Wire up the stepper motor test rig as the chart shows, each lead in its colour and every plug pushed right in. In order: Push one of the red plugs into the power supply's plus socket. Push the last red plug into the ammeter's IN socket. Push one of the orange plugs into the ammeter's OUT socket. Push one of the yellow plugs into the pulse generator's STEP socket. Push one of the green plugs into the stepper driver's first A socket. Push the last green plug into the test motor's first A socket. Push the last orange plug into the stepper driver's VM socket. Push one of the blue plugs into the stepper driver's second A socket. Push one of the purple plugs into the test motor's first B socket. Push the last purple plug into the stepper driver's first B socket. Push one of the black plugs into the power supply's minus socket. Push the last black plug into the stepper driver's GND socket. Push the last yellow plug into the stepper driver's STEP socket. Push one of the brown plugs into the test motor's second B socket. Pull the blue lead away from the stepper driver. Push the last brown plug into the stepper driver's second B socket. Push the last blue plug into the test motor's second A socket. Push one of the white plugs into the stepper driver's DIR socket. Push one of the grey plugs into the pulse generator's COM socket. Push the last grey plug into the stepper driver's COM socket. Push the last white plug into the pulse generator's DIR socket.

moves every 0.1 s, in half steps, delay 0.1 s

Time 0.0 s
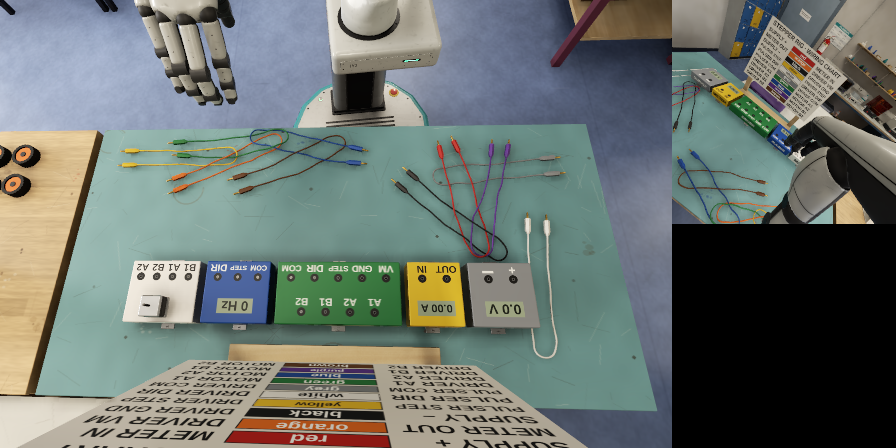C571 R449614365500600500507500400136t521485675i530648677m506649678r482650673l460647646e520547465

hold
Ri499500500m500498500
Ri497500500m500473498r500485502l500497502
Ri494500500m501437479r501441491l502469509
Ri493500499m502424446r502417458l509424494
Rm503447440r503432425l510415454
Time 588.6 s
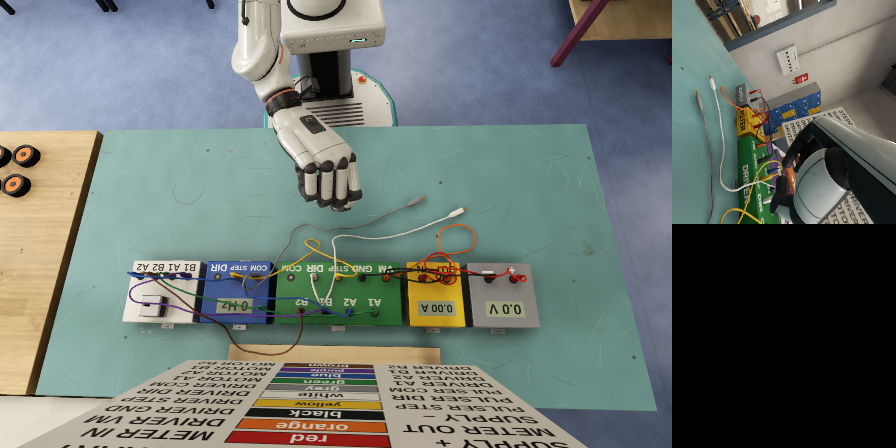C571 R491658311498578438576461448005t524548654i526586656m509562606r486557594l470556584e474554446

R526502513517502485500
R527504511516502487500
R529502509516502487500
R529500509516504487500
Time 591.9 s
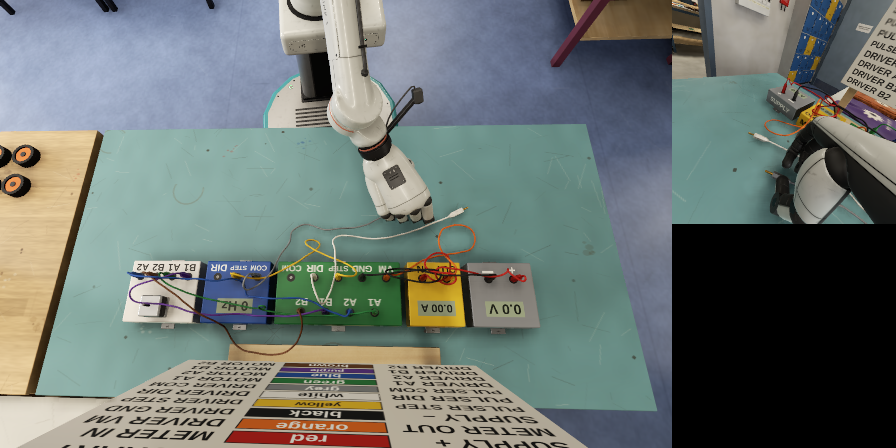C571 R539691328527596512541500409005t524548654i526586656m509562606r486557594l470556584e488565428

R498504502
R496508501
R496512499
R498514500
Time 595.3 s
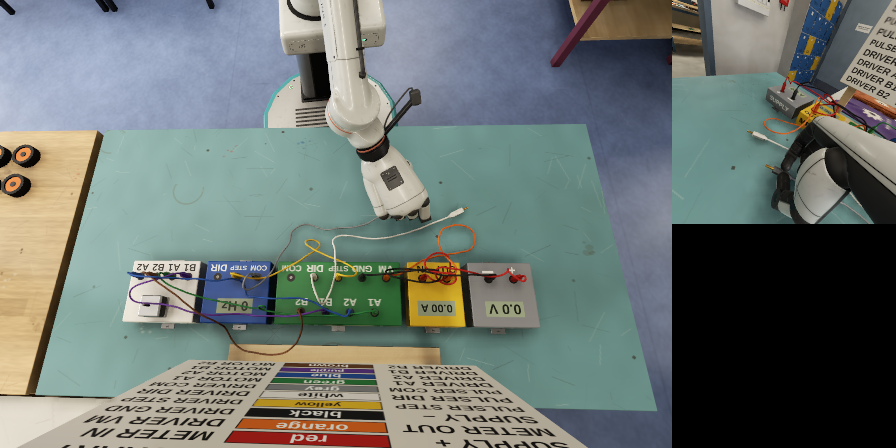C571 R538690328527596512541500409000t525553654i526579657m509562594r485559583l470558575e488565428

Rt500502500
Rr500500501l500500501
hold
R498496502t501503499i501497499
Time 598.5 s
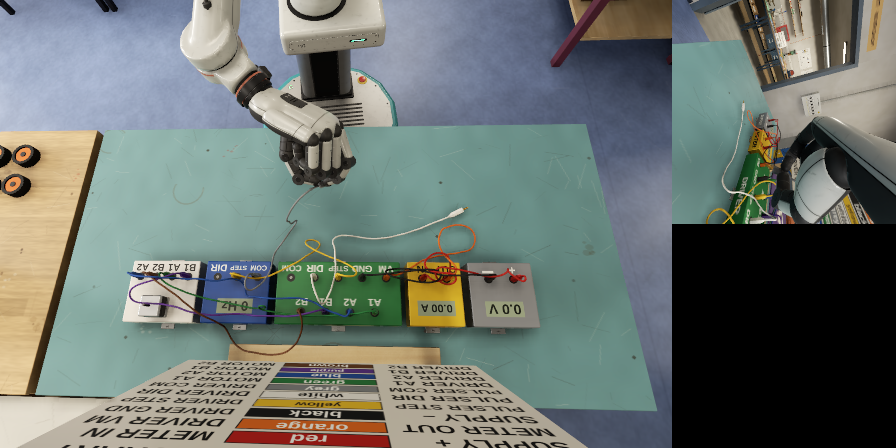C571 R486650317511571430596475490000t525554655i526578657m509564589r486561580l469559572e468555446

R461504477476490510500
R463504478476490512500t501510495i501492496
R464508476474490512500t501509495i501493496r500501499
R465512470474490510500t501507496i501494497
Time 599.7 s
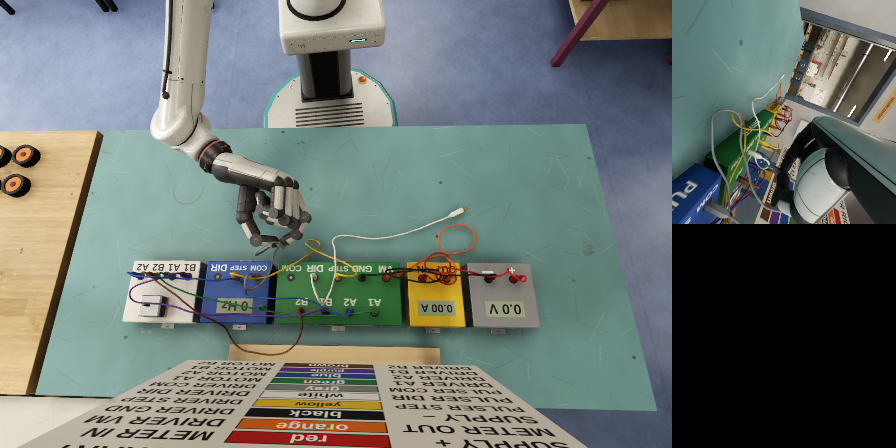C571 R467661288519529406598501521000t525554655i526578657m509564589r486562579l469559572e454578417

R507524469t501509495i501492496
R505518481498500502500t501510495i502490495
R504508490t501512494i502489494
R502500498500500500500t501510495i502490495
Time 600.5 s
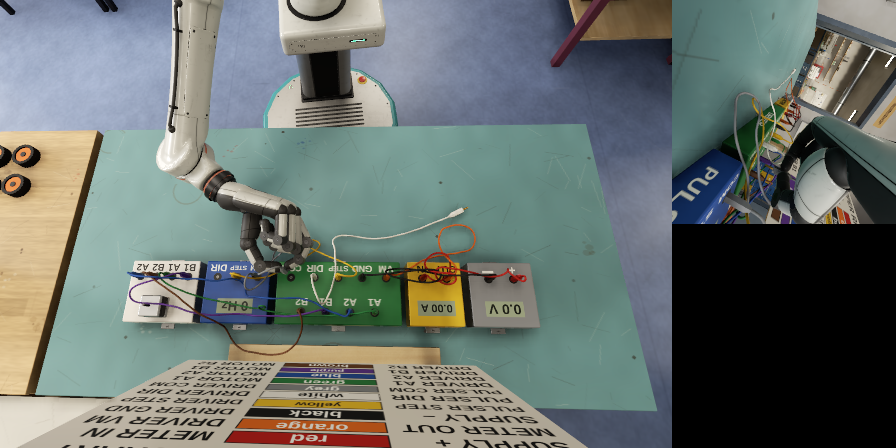C571 R468666280520527406598502522000t525554655i526578657m509564589r486562579l469559572e453584413

R502502502
R502504500
R502506498
R502508498
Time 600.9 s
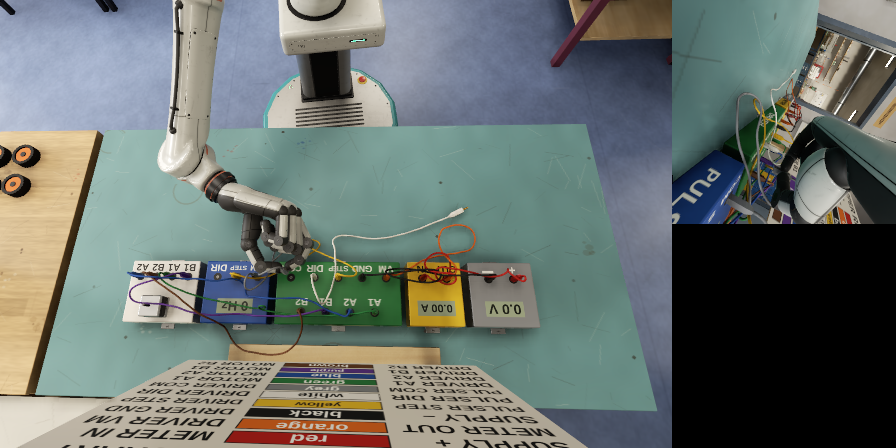C571 R469668280520527406598502522000t525554655i526578657m509564589r486562579l469559572e453585412

R504510501
R502510502
R500510502
R500510500
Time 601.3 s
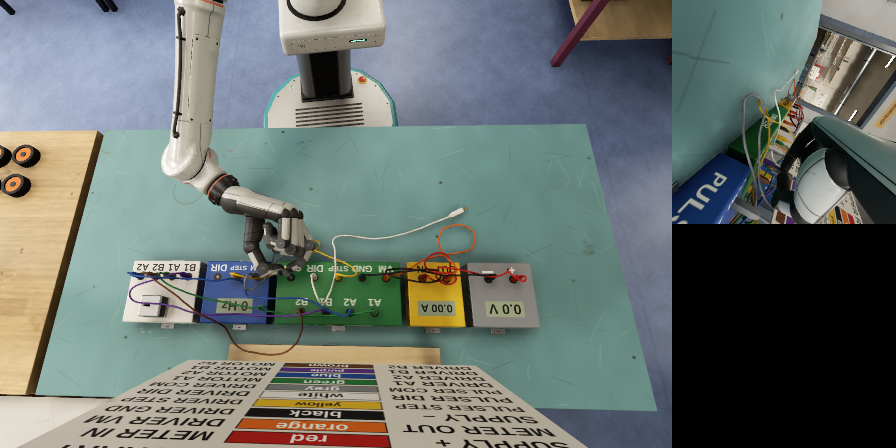C571 R469670280520527406598502522000t525554655i526578657m509564589r486562579l469559572e453586411

R502510500500500502500
R502506502
R501502504
R500502502
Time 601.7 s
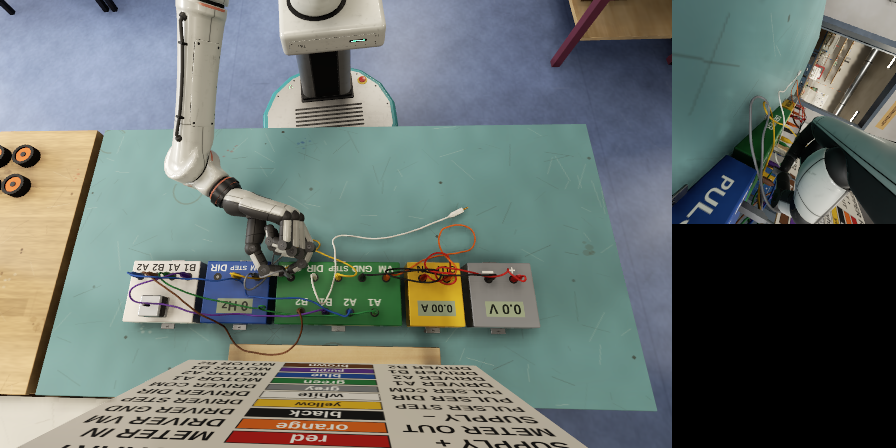C571 R469672280520527406598503522000t525554655i526578657m509564589r486562579l469559572e453587411

R500502502
R500502502
R500502502
R502504502
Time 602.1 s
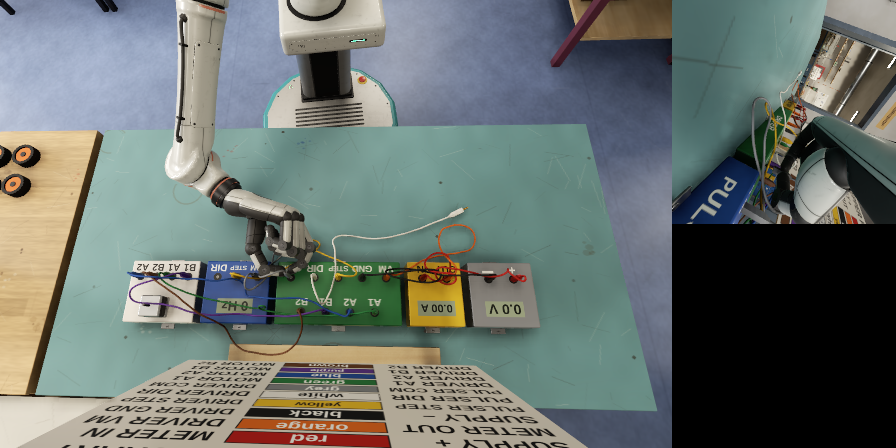C571 R469673280520527406598503522000t525554655i526578657m509564589r486562579l469559572e453588410

R502506502t500506497i501494497
R502508502t501507497i501493497
Rt502509496i502492496
Rt502510496i502491495
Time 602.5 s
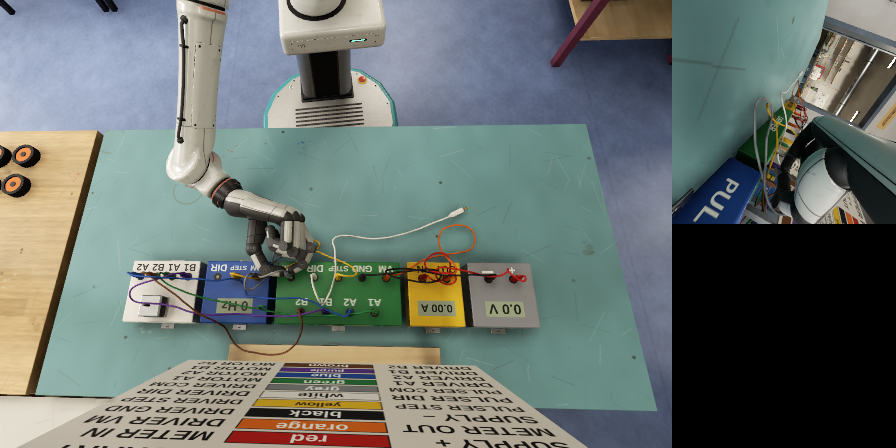C571 R469674280520527406598503522000t524554655i526578657m509564589r486562579l469559572e453588410

R500500502t502508496i502492496
Rt502509496i502490495
Rt501508496i501491496
Rt502511495i502489494l500500501
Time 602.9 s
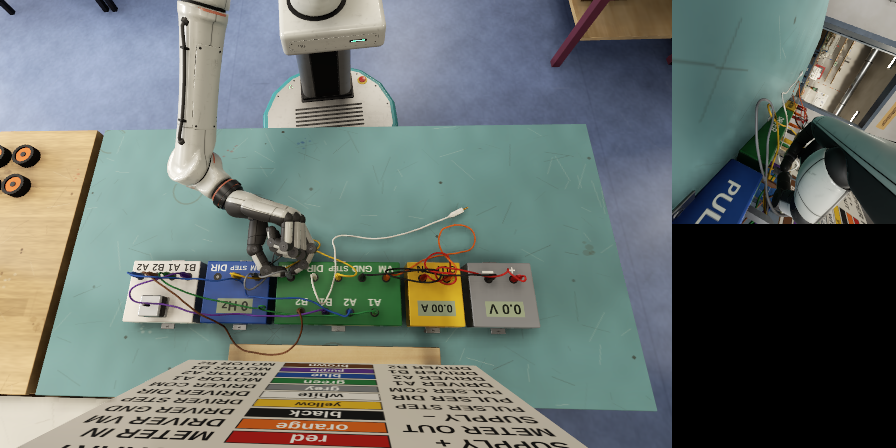C571 R469674280520527406598503522000t524554655i527578657m509564589r486562579l469559572e453588410

R498500502t503517491i503483490m500500501r500499501
Rt504521488i504479487
R498504502
R498506502t504522488r499501499
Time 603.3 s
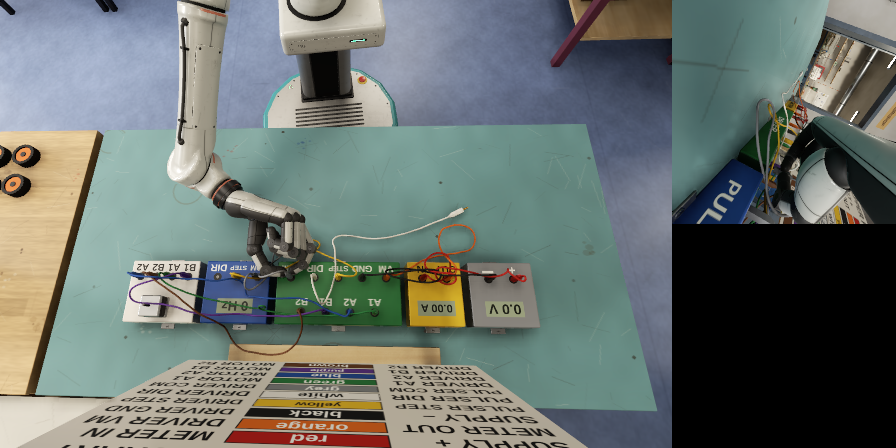C571 R469675280520527406598503522000t524555655i526578657m509564590r486561580l469559572e453589410

R498510502m500500499
R498508502
R500510502
R500512502
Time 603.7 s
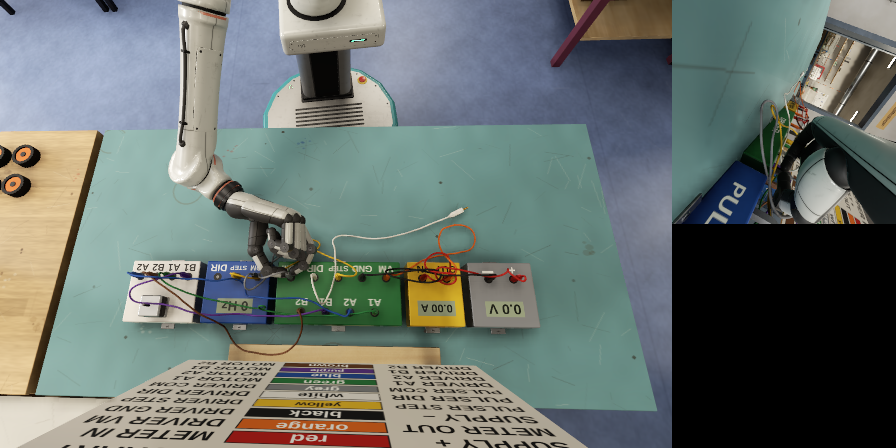C571 R469676280520527406598503522000t523555655i526579657m509564589r485561580l468559572e452590409

R498512502
R498510502
R498508502
hold
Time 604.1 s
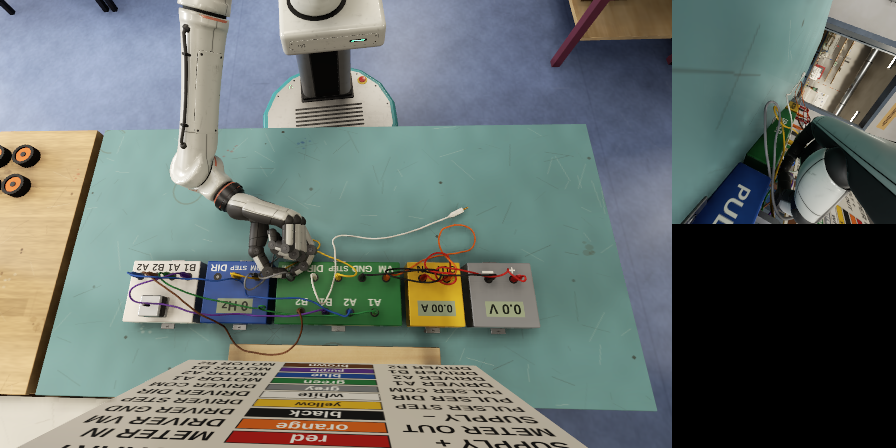C571 R469677279520527406598503522000t523555655i526579657m509564589r485561580l468559572e452591409

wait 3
R498504502t504518490i504481489l501500499
R499502504t503513493i503485492r500500499
R499500504t502510495i502488494
R500498502t502509496i502490495
R499496504t502507496i501492496
R499492504t502506497
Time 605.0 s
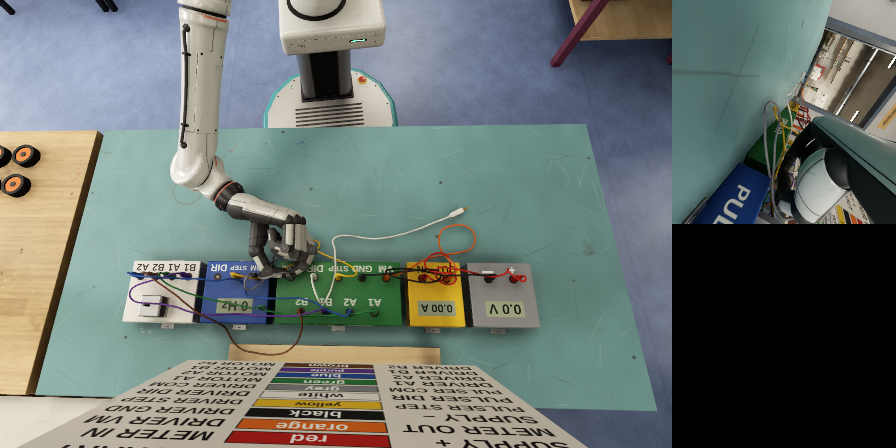C571 R469677280520527406598503522000t523555655i526578658m509564589r485561579l469559571e452590409

R500490502i501493497l500500501
R500490502t501505497i501494497
Rm500500501
Ri501495497r500500501l501500501
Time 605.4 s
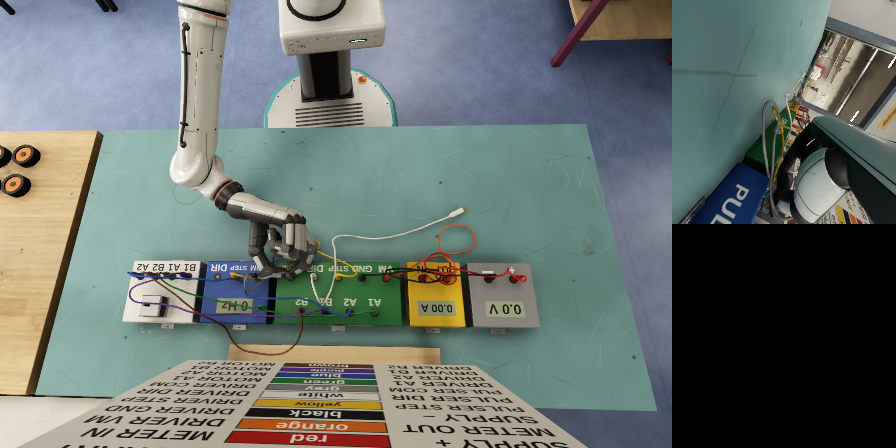C571 R469677280520527406598503522000t525554655i526578657m509564590r486561580l468559573e452590409

Rm500500502r500499502
Rt500505498m500500502l501499502
Ri501495498r500499501
Rt499502498i500497498m500500503r500499503l501498503
Rt499499499i500502499m499501506r500496505l501498505
Rt499496499i500505499m499499507r500499507l502497506
Rm500498511r500499505l501499507
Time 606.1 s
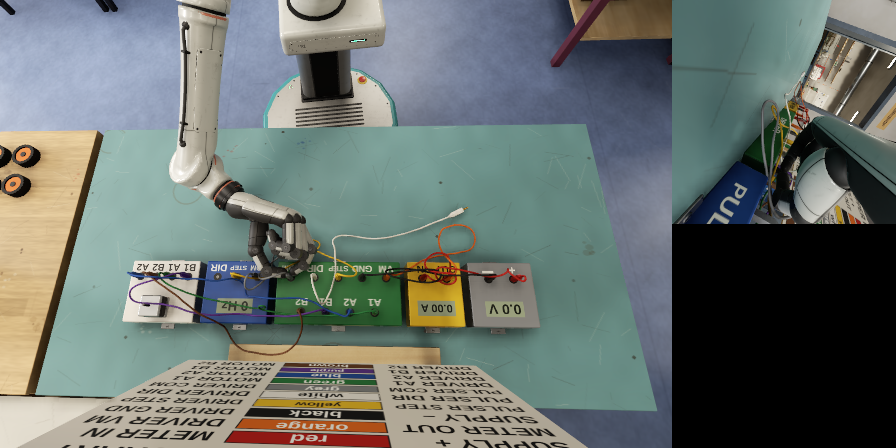C571 R469676280520527406598503522000t525553655i526580657m509564595r486557585l469556578e452589409

Rr500500503
Rm500499505r500500503l500500504
R502498502m500500502r500500503
R502494502r500500503
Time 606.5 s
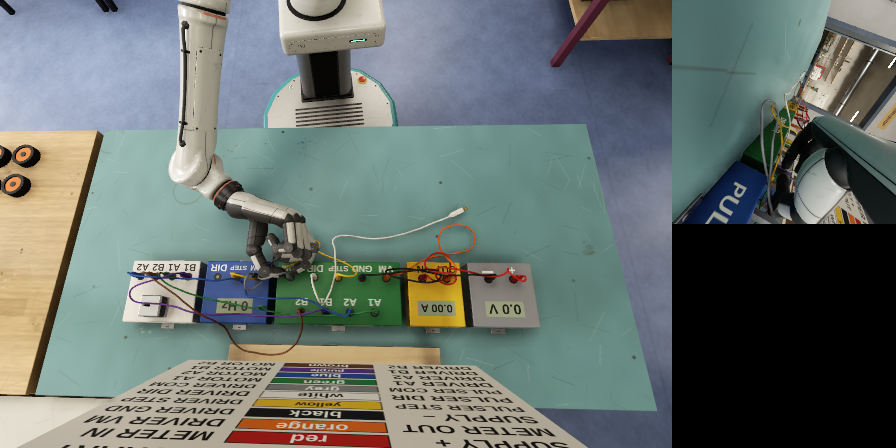C571 R469676280520527406598503522001t524550655i526584657m509561605r486558591l470555584e452589409

R502490502m500501501r500500502
R502488502
R502490502r500500501
R499492504
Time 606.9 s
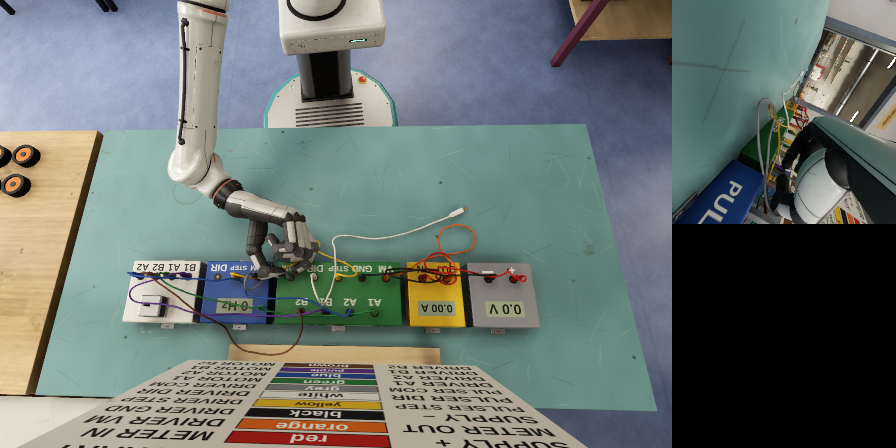C571 R469674280520527406598503522002t524550655i526584657m509562606r486558593l470555585e453588410

R499494504
hold
hold
R499498506
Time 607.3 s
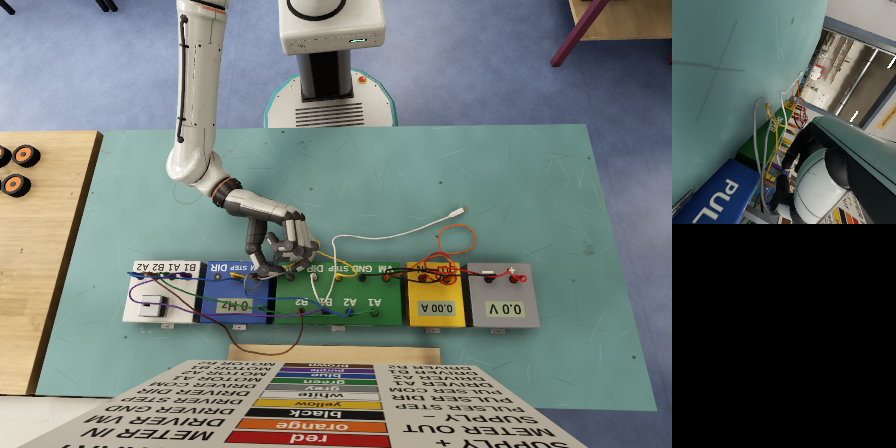C571 R469674280520527406598503522002t524550655i526584657m509562606r486557594l470555585e453588410

R498496514
R494494521
R493492527
R494490535
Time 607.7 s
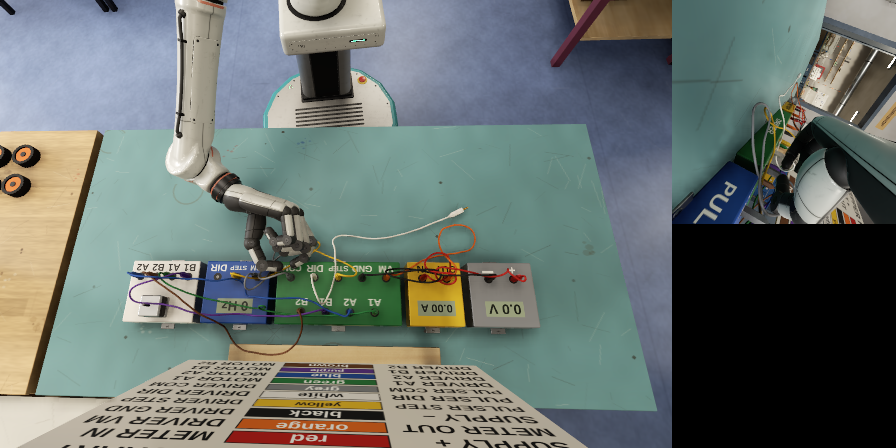C571 R468673284520527406598503522002t524550655i526584657m509562606r486557594l470555585e452585412

R495480540t500498500i499502500
R497466540502500498500
R502456539504502499500
R515450541513504496500
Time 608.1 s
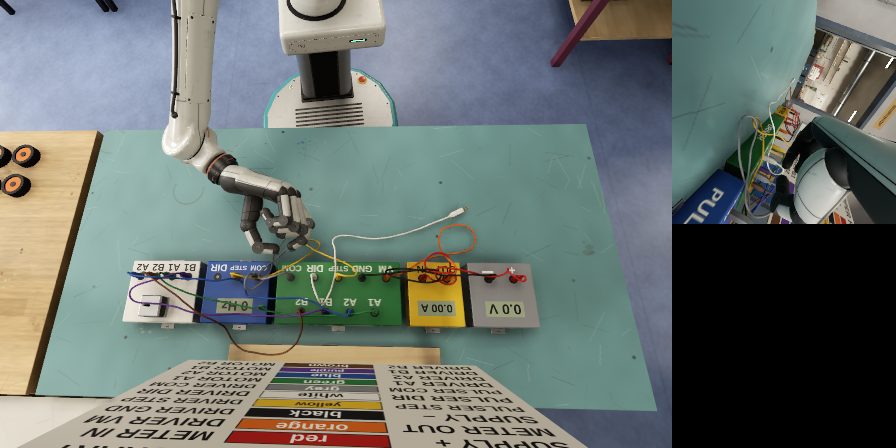C571 R468667293519528406598502521004t524548655i525585657m509562606r486557594l470555585e453577419

R530448541524506492500
R542454538528506491500
R547466532528504491500
R546474526528504491500
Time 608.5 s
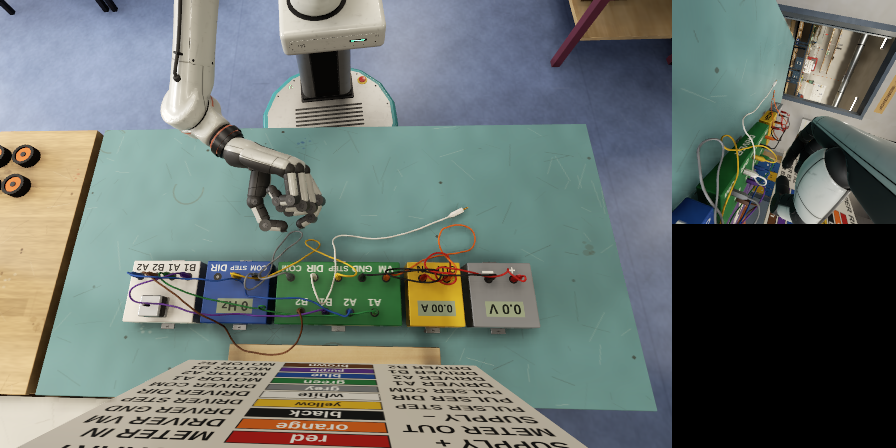C571 R476658301517544412598492515004t524548655i525585657m509562606r486557594l470555585e460566429

R547476522528504491500
R547480520526506492500
R547486520526508492500
R546488518526508492500
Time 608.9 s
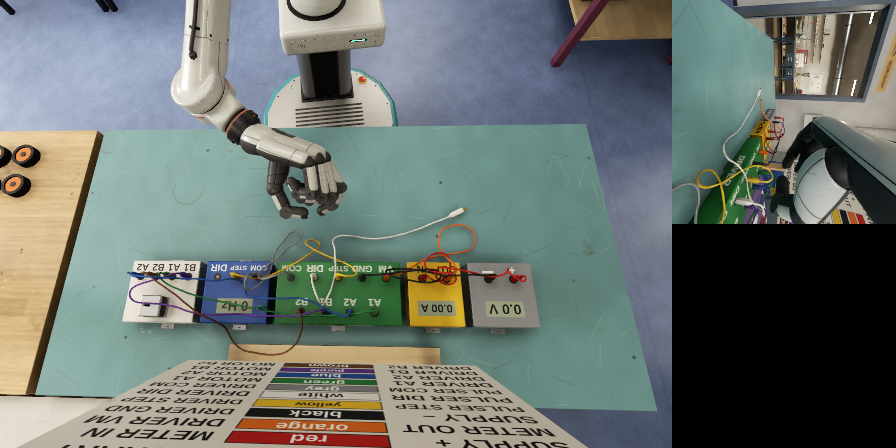C571 R486656306516561422598483507005t524548655i525585657m509562606r486557594l470555585e466561434

R544490516526508492500
R544494514526508492500
R545492512526510492500
R543494509526512492500
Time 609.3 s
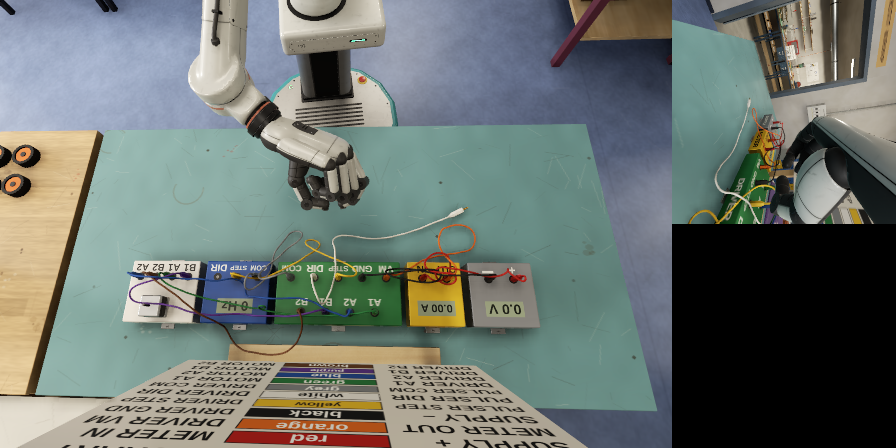C571 R496655309515574435597477496005t524548655i525585657m509562606r486557594l470555585e470559436

R541496509524512492500
R539496507522512491500
R539496507522514491500
R539498509523514494500
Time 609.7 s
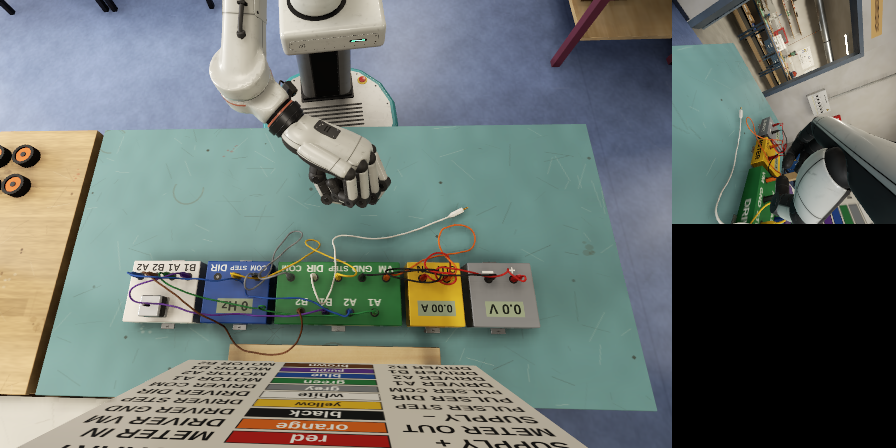C571 R505656311514584448594473481005t524548655i525585657m509562606r486557594l470555585e474559437

R537500508523514494500
R539502509521516493500
R539502509519516493500
R539504509519516493500
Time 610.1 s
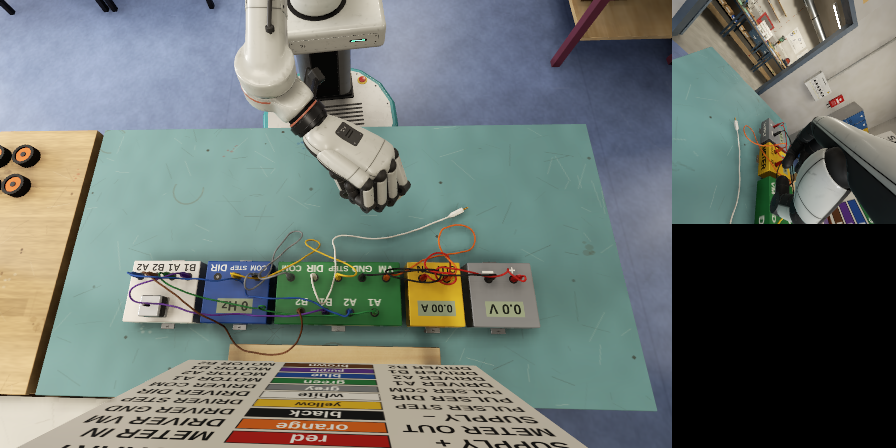C571 R514657313513592462590473465005t524548655i525585657m509562606r486557594l470555585e477558437

R537504506519518493500
R537506506520518491500
R539506507517518493500
R540508505517520493500
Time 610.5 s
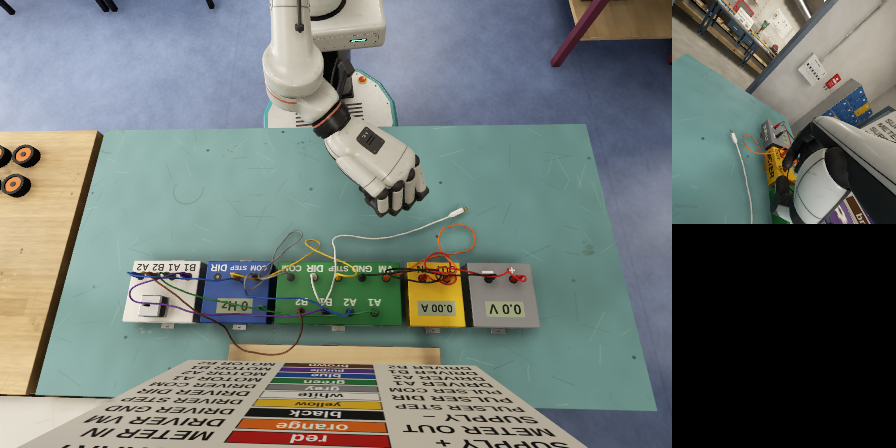C571 R523659315514596475582475449005t524548655i525585657m509562606r486557594l470555585e480559437

R540506505517520493500
R538508504517518493500
R538510504515520492500
R540514505515520492500
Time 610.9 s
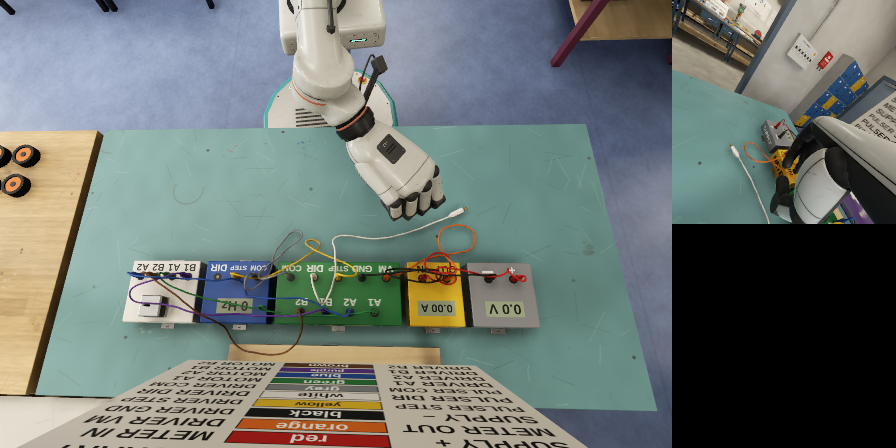C571 R532662316516598487572479434005t524548655i525585657m509562606r486557594l470555585e484559435

R541516507515520492500
R541518507515520492500
R543518507515520492500
R546522506515520492500
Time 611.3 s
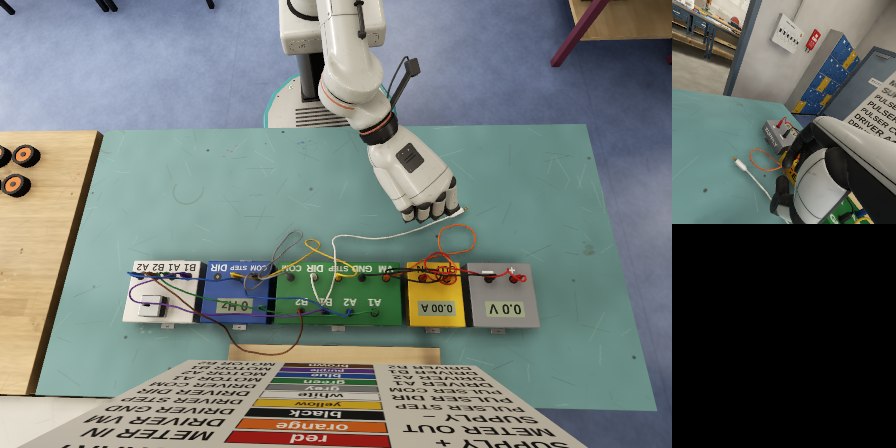C571 R542666318521598497559485421005t524548655i525585657m509562606r486557594l470555585e487561433

R548526506513520494500
R548532506513520494500
R548538504513518492500
R546548504513514494500
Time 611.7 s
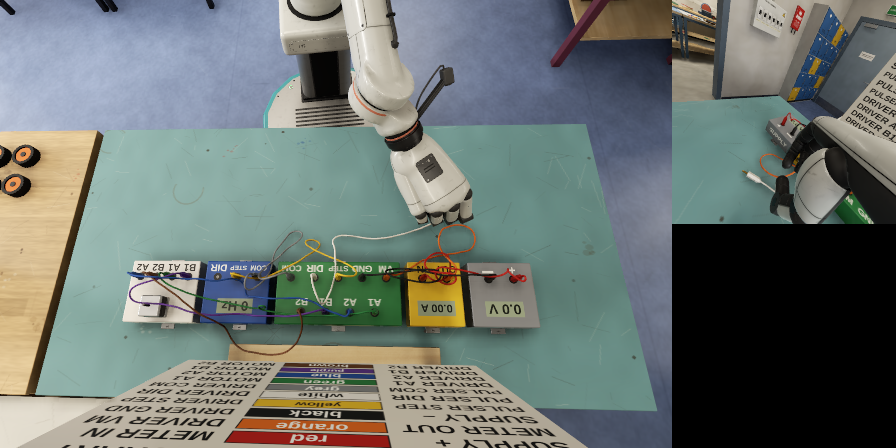C571 R553674319526596506546493412005t524548655i525585657m509562606r486557594l470555585e492564430

R544552503511510498500
R534550506506502499500
R519546505504498501500
R508534501
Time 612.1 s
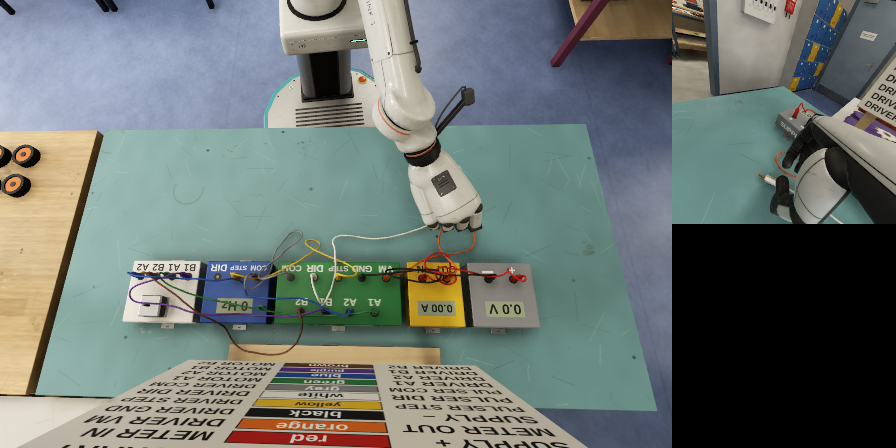C571 R561686320527596512543499410005t524548655i525585657m509562606r486557594l470555585e497570424

R502524500502500500500
R500512502
hold
hold
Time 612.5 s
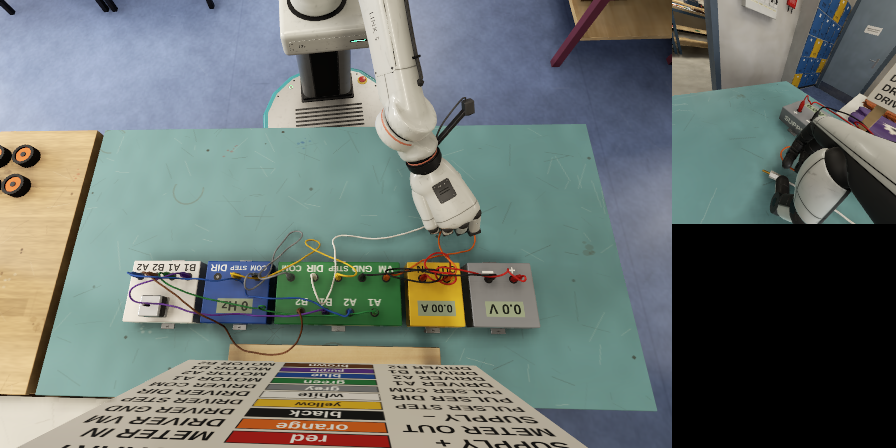C571 R561689320526596513543500410005t524548655i525585657m509562606r486557594l470555585e498572422

R498498502
hold
R498500502
R498504502
R500510502
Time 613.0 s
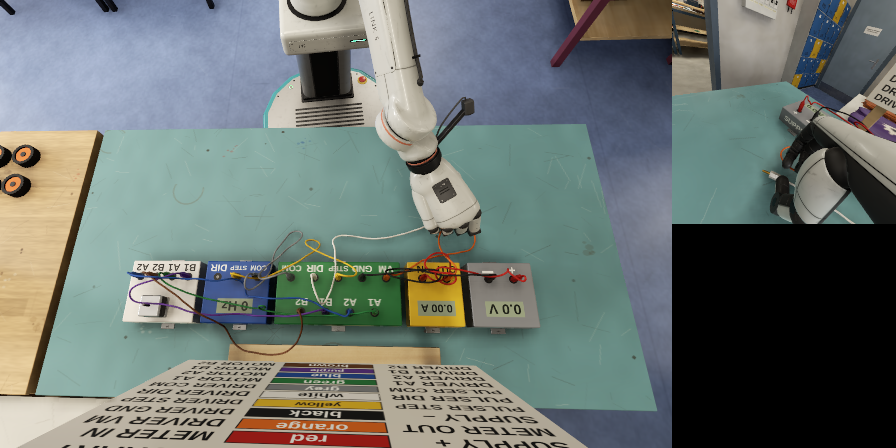C571 R561690320526596513543500410005t524548655i525585657m509562606r486557594l470555585e498572422

R502514500
R502516500
R500518500
R500518502
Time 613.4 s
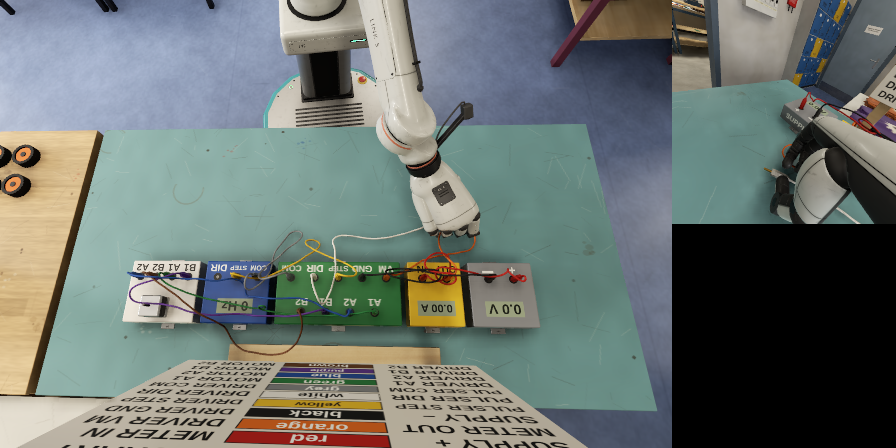C571 R562693320526596513543500410005t524548655i525585657m509562606r486557594l470555585e499574420

R500512502
R500504502
R500504502
hold
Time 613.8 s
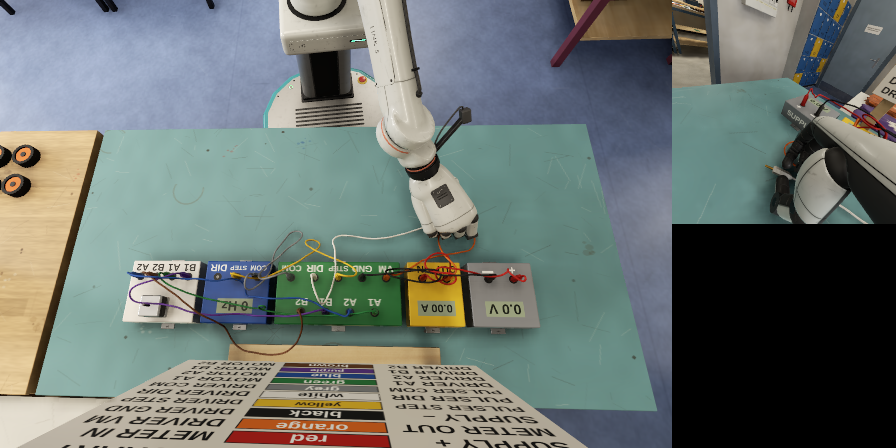C571 R562696320526596512543500410004t524548654i525585656m509562606r486557594l470555585e499574419

Rt500503501i500498501
Rt500505501i501496501
Ri501495501
Rt499503500i500495500
Rt499498500i499500500
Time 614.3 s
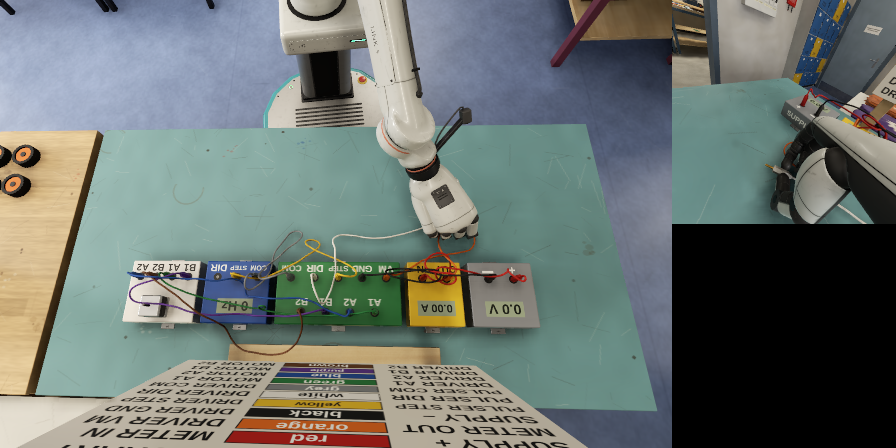C571 R562695320527596512543500410000t525552654i526581657m509562606r486557594l470555585e499575419

Rt500501499i500498499m500500498r500500499l500501499
Rt500503499i501496498m500499495r500500496l501500496
Rl501501496
Rm500500495r500500496l501501496
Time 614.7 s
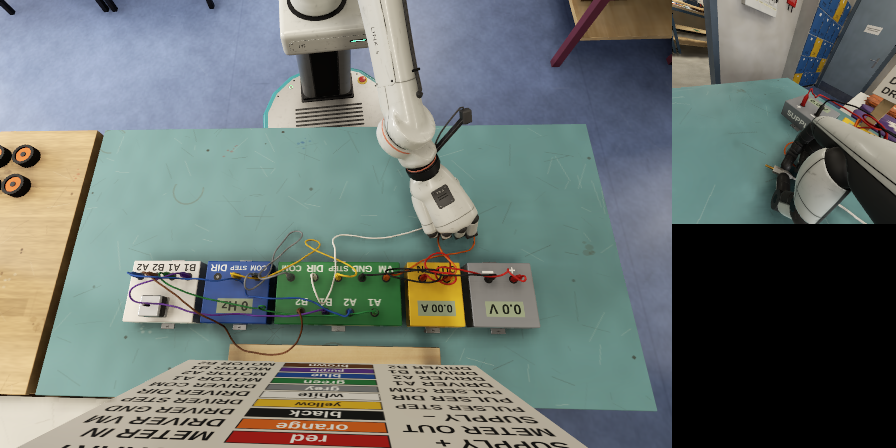C571 R562696320526596512543500410000t525553654i526580656m509562602r486557591l470555582e499575419

Rm500500495r500500496l501501496
hold
Rm500500496r500501496l500501497
Rm500500496r500501496l500501497
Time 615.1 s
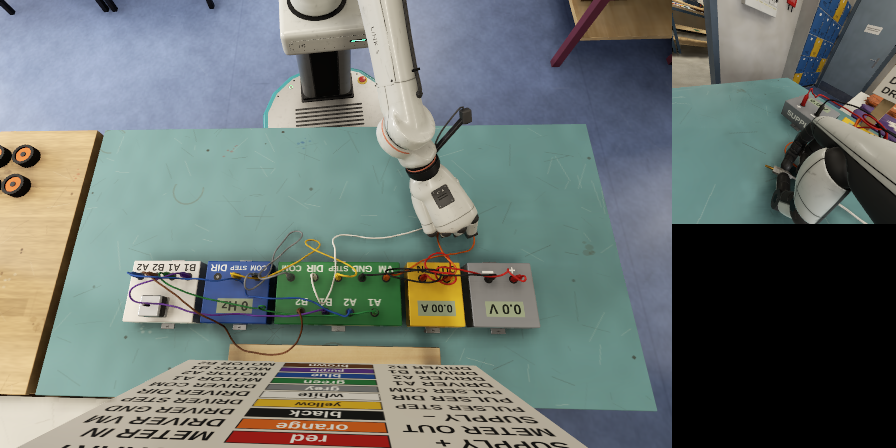C571 R562696320526596512543500410000t525553654i526580656m509561597r486557587l471557578e499575419

hold
Rm500501497r500501497l500501498
hold
R500496502
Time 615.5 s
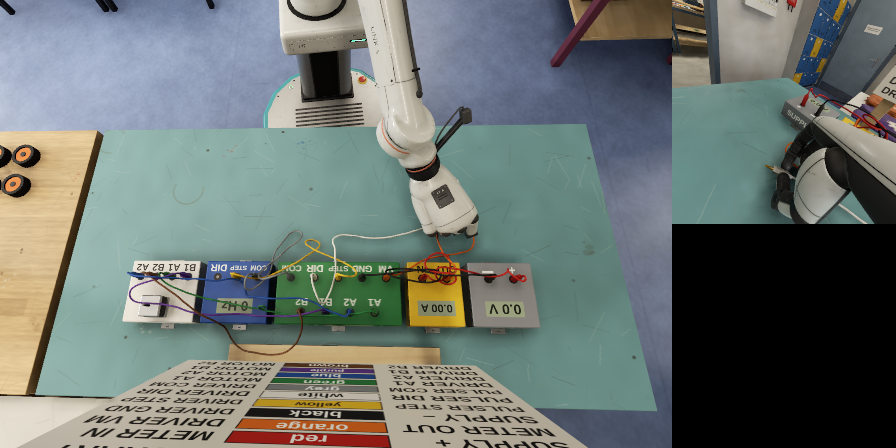C571 R562696320526596512543500410000t525553654i526580656m509562592r486559582l470558574e499575419

R500488502m500501500r499502499
R500480502
R498476502t500501500i500498500m500500501r500501500
R498478502m500500502r500499502l500499502
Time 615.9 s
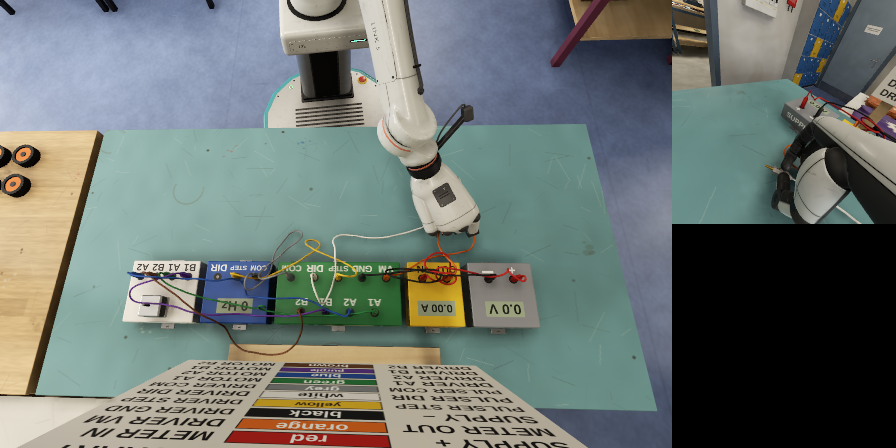C571 R562692320526596512543500410000t524553654i526579656m509563592r486560582l469559574e499573421

R500482502m500499503r500499503
R500488502t500502499m500499503r500499503l501499502
Rl501500502
hold
